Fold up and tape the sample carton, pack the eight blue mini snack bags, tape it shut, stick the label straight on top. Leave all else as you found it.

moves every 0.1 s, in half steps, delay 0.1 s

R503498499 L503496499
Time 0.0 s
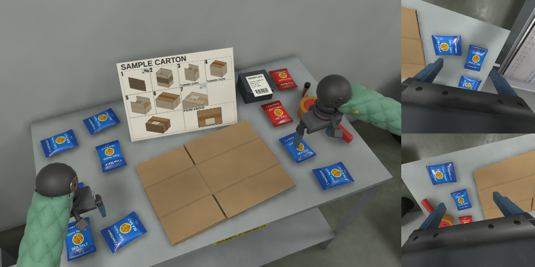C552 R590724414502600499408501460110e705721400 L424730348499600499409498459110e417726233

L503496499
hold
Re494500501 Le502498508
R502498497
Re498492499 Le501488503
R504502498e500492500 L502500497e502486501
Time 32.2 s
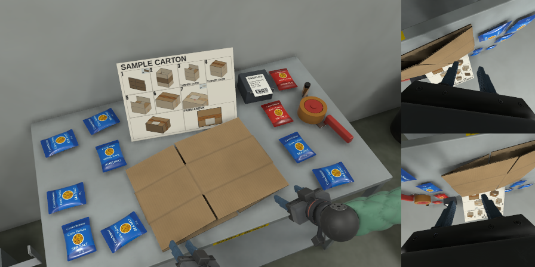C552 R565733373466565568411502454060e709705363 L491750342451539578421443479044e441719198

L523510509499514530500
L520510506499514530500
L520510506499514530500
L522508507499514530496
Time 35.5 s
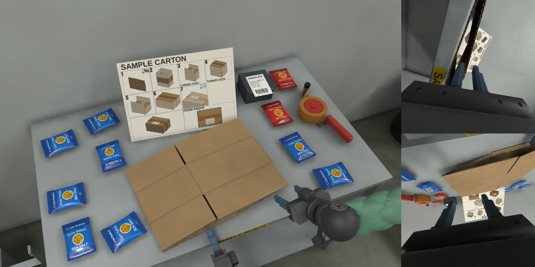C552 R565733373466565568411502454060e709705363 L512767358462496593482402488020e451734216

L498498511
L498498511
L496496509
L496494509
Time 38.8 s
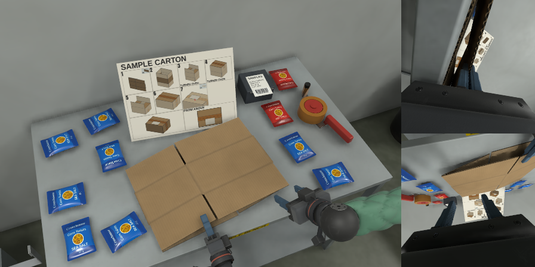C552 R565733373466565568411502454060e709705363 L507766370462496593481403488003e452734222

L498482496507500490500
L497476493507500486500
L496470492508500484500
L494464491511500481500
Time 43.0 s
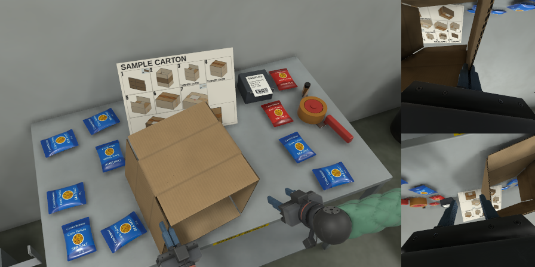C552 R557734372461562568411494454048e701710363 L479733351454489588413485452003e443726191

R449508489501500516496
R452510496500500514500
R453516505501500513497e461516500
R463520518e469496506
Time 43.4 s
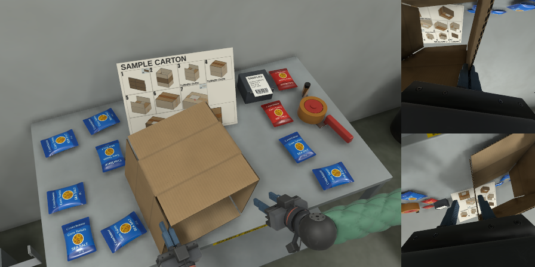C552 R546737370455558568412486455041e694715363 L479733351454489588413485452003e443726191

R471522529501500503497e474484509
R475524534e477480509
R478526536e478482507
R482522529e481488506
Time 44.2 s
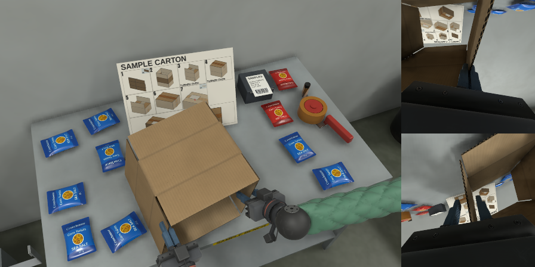C552 R536746382454556569412483455035e687709365 L479733351454490588413485452003e443726191

L504498498501500498500
L503496499
R503498499500500500465
hold
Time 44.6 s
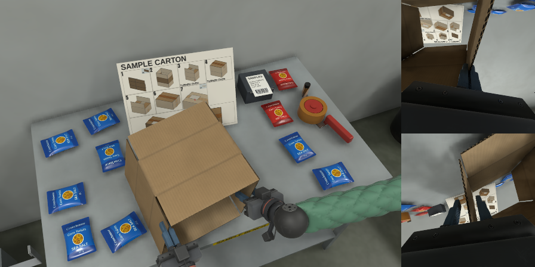C552 R536747382454556569412483455035e687709365 L479733351454489588413485452003e443726191

hold
R501496498
hold
hold
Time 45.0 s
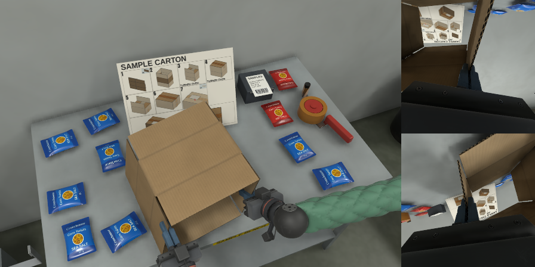C552 R535747382454556568413483454003e687709365 L479733351454490588413485453003e443726191

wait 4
R506490499498500499500 L503490499498500499500
R507482497497500498500 L506480499495500497500
R511470495492500494500 L506466499492500494500
R511460495489502495500 L507454500490498493500
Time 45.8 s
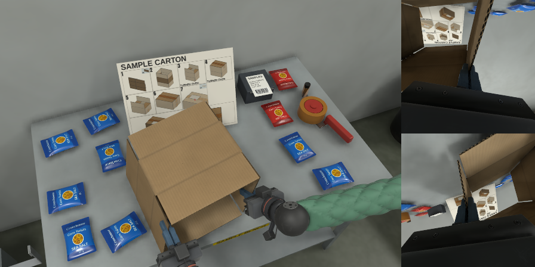C552 R536744382455560566412484455003e688706366 L480731351454494588413485453003e442724191

R513452495486502493500 L506440502487500491500e486466520
R514452493484500492500 L508434503482500490500e483458525
R516450494481500489500 L507430507481500489500e485458529
R516450494480502491500 L509430508481500489500e490464537
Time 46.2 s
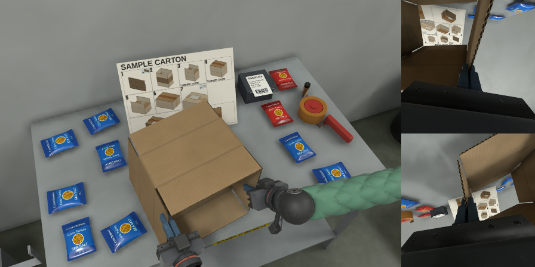C552 R539735381459570558411484457003e688699368 L481719352454508588412485455003e439716194

R517450492480502491500 L509430511481500489500e490464539
R517452490480500491500 L508432513480500491500e492466543
R514448493481500492500 L509428516481500492500e496466545
R514450493480502494500 L509430516483502493500
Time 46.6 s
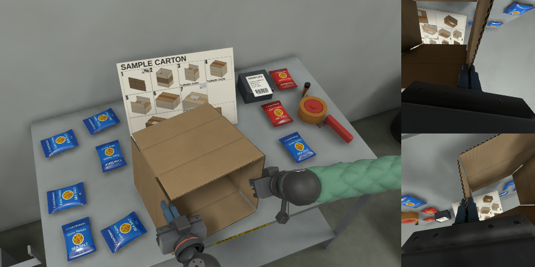C552 R542726379464581547410483460003e688691369 L482706354455525586411484458003e437707202

R513450495482502495500 L509432518483502493500
R513454495480500494500 L508434520483502493500
R513454495480502494500 L509432523483502493500
R513452495480502494500 L508430527481502492500
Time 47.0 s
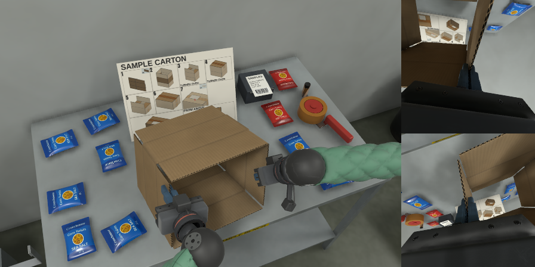C552 R544717378469588535408482464003e688686370 L483693359457539581410482461003e436700211

R512450493479502495500 L504432529480504494500e505462564
R511452491477502494500 L506438531480504494500
R512454489477502494500 L505440532480504494500
R513456487477504494500 L506442538478504493500
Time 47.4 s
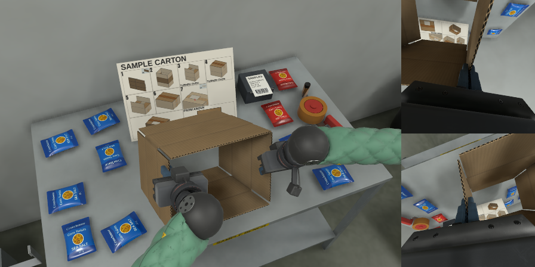C552 R546708377474594521407481470003e686681371 L483681365461554575408480467003e437691224

R515460486476504493500 L505446542478506493500
R513462485476504493500 L504452544478506493500
R511464483476504493500 L504456547480506491500
R511466483476504493500 L505460549480506491500
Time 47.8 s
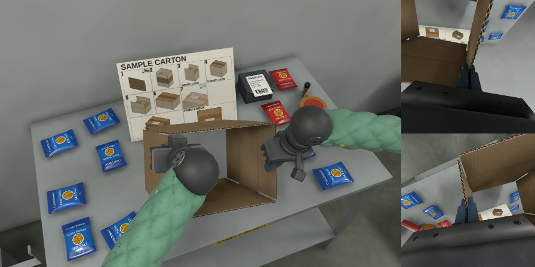C552 R549700374479598505405481477003e684679371 L483672374467568565406479474003e441684238

R510470482476504493500 L506468552480504491500
R509472480476504493500 L507472558478504490500e535468580
R507478476476504493500 L507478561480504491500e542470584
R505478472477502494500 L509482564480504491500e546476585
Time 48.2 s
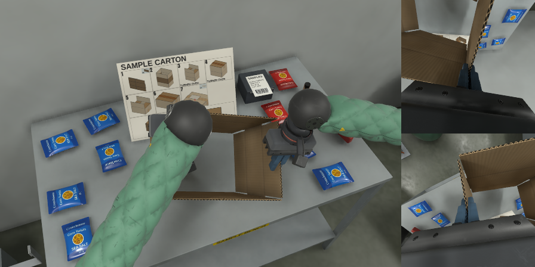C552 R550695370485598488403483484003e681678371 L484666386474580553404481481003e448676253

R501482470478502493500 L510488563482504490500
R498486464480502494500 L513496562483504489500
R493488464480502494500e476492500 L515502563483504489500
R492492466482502495500e480478501 L518510563485504490500
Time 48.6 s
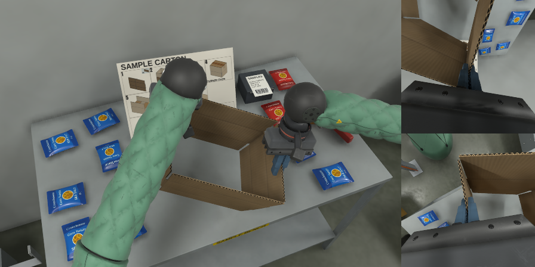C552 R550693364490596474401487490003e678677371 L485666399480589542402484488003e457671268

R489494466482502495500e476484500 L522516561487504491500
R485496468483502496500 L524522557487502491500
R489496480489500498500 L517514536492502494500
R496498492
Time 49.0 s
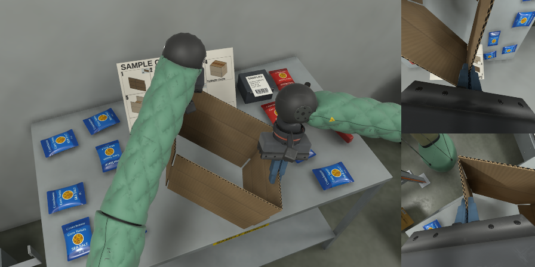C552 R548692359493593465401491494003e675674371 L488669410485593533401487492003e466668279

L504498498502498497500
hold
hold
R492498490493500500500 L511514522496500495500
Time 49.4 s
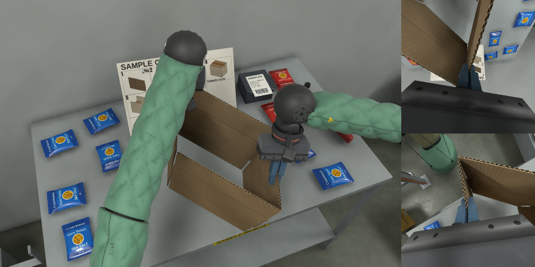C552 R548692358493593465401491494003e675674371 L489669410485593533401487492003e466668279

R484498482487502498500 L522528546490502493500
R477500477483504496500 L531538557487504491500
R476502481485504497500 L532542553487504491500
R475502483485506497500 L532544549487506491500
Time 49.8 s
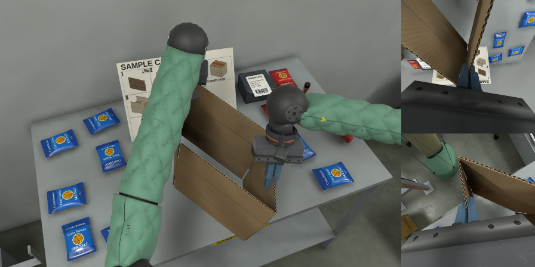C552 R544693355495590456400494498003e670676371 L493676420490597524400491497003e476667289

R474500485485506497500 L533544544488506492500
R473502489486506495500 L533548540488506492500
R472504495486508495500 L533552540488508492500
R470506501488510497500 L533552537488510492500
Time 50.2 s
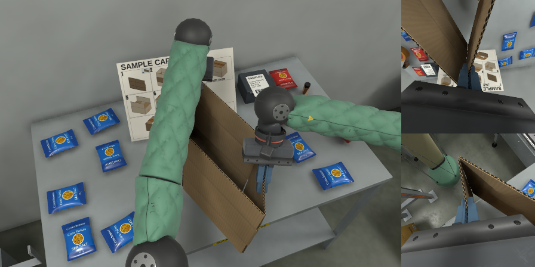C552 R538693353496585448400498506003e664678370 L499686429496599515400495505003e488668299

R472508505489512498500 L534548535490512493500
R478508507494516498500 L531534526495516497500
R484506506497520501500 L531518519498520499500
R487502505499524502500 L527506511501522498500
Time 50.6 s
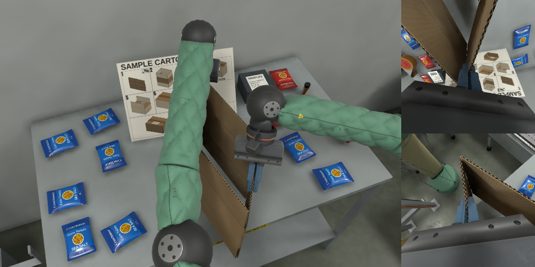C552 R534695355491582444402502519003e662679370 L505693436500599511402498519003e498668305

R488502507501526503500 L529502508501522498500
R490502510501524503500 L524502504499524497500
R489502512501524503500 L524504504499524497500
R489502512501526503500 L522506503499524497500
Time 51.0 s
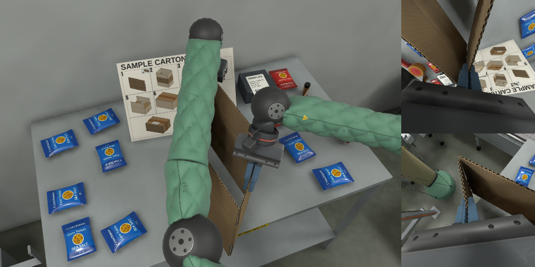C552 R532696356481582447407502537003e665680370 L510694438502599511407498536003e503667308

R490502510502526504500 L522504500499524497500
R493502510502526504500 L518502498499526497500
R493500510502526504500 L517502497499526497500
R493500510501526503500 L515504496499524497500
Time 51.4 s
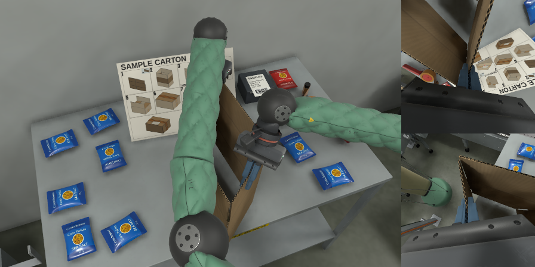C552 R530697359471583452416501554003e669681371 L513694439504599510415498553003e505667309

R493500510501526503500e512504501 L515504496501524498500
R493502510501526503500e503504499 L513504495501526498500e541490518
R493502510501526503500e510508500 L512504493501526498500
R493502510501526503500e510506500 L508500491501524498500
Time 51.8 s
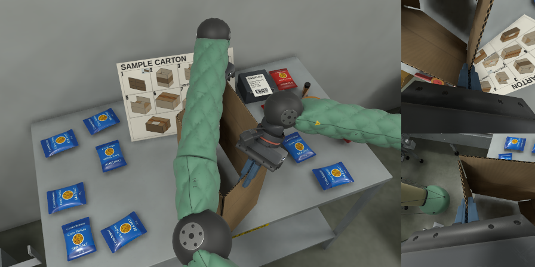C552 R529698361462583458427502568003e673680371 L516695439506599509427498568003e506667310

R493502507501526503500e507506500 L508502491498526499500
R493500507501526503500 L508502491498526499500
R496500509502526501500 L510502492499526497500
R497500508502526501500 L507500490501526498500
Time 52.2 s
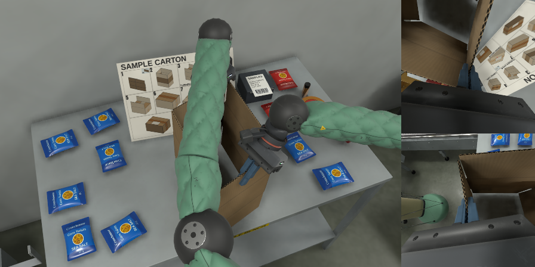C552 R528698364455582466442501581003e677678371 L518696438508599508441498580003e507667310

R495500507502526501500 L508500488501524498500
R495500504499522502500 L505500489500522500500
R495498504499518502500 L504500491498518499500
R496498502501514503500 L503500492500514500500
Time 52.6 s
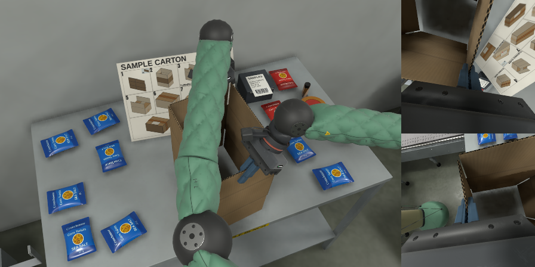C552 R527699365450582474455501589003e679677371 L519697437509599506454498589003e507668310

R497496501502510501500 L500498493500510500500
hold
R499496497500502500500 L500496493
hold
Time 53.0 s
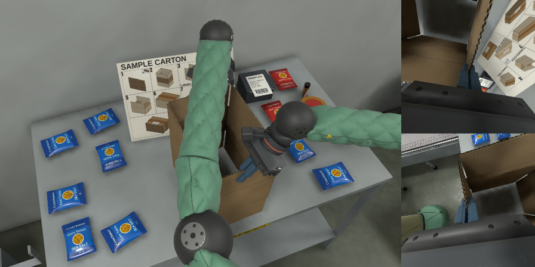C552 R527699366448582477460500591003e680677371 L519697437509599506459498591003e506668310

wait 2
L501496496
R498496496
R496496495
hold
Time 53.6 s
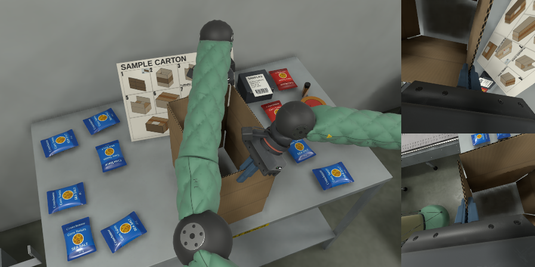C552 R527699366448582477460500592003e680677371 L519697436509599506459498591003e506668310

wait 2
R498498496 L501498496
R499500497 L501500496
R499502497 L501502496
R499502497 L501502496
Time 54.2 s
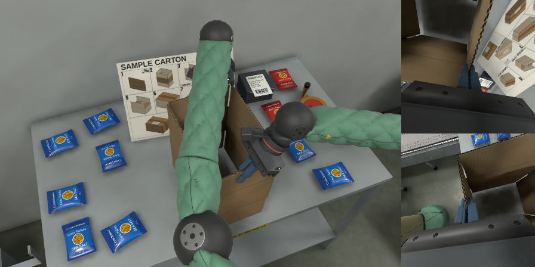C552 R527699366448582477460500592003e680677371 L519697437509599506459499591003e506668310

R498502496 L500502493
R499502497 L500502493
R499502497 L499502494
R499502497 L502500497
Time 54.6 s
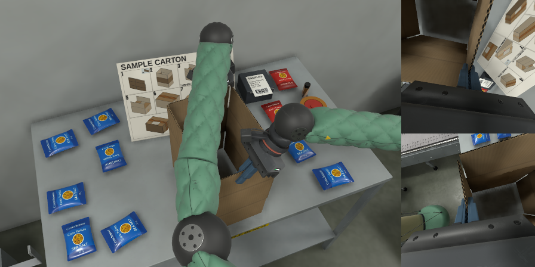C552 R527701366448582477460501592003e680678371 L519699436509599506459498591003e506669310

R499502497 L502500497
R499502497
R499502497 L501500496
L502502494
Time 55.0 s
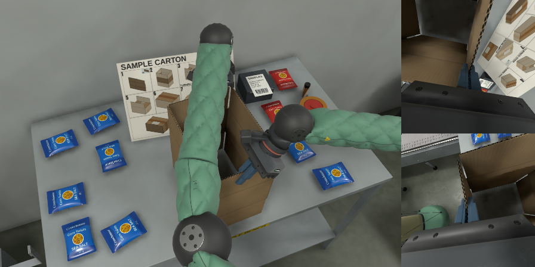C552 R527702366448582477460500592003e680678371 L519699437509599506459498591003e506670310

R499500497 L502502494
R499502497 L499500494
L501498496
hold
